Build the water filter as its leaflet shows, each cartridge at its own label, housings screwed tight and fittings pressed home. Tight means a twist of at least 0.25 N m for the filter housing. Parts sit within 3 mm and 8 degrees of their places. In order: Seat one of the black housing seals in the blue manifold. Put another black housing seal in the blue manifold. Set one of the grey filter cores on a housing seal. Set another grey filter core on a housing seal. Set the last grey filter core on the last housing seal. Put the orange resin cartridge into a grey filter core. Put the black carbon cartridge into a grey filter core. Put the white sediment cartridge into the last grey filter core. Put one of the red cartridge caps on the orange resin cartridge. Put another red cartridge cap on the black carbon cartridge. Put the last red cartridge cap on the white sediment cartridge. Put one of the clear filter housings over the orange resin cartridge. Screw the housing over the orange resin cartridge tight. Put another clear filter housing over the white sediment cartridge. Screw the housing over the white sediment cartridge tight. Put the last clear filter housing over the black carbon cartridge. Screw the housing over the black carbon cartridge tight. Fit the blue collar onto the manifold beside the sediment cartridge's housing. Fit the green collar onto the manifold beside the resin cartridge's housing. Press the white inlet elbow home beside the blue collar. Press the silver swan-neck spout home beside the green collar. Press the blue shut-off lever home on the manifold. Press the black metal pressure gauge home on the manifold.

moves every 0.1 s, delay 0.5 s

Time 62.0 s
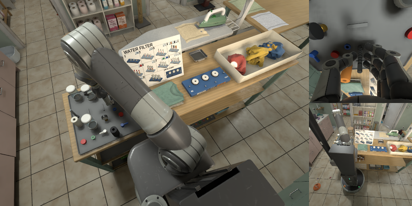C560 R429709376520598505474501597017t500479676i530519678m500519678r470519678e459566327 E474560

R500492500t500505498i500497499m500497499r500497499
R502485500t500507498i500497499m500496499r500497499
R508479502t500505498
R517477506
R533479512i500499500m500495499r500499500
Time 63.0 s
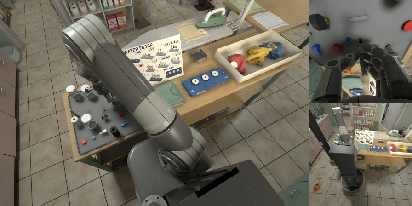C560 R434701378520598505474500596008t500486674i530512677m500517678r470513677e463560326 E474560

R560497519
R560498520
R559498520m500494498
R559499519t500503499
R559500520500500499500
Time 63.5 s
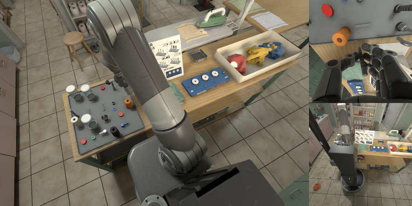C560 R462696388520598505474500596008t500485674i530511677m500516678r470512677e479551331 E474560

R560500520t500502499
R560501520
R559501519
R559501519
R559501520
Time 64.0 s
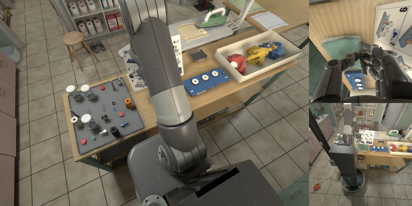C560 R499695399520598505474500596008t500485675i530511677m500516678r470511677e495548337 E474560

R560501519
R560502519
R559501520
R559501519
R559502519
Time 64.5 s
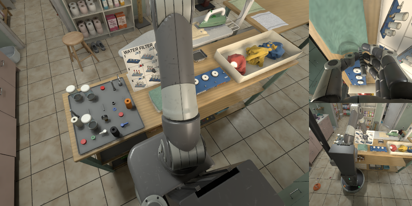C560 R532695410520598505474501596008t500485675i530511677m500516678r470511677e512550345 E474560

R559502519
R560502520
R560502520
R559502519500500500500
R558502519
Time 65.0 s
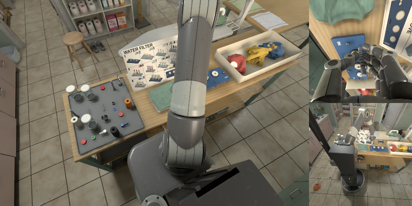C560 R565696421520598504474501596008t500485675i530511677m500516678r470511677e531556351 E474560

R555502518
R549502516
R534502511
R518502506
R508501503
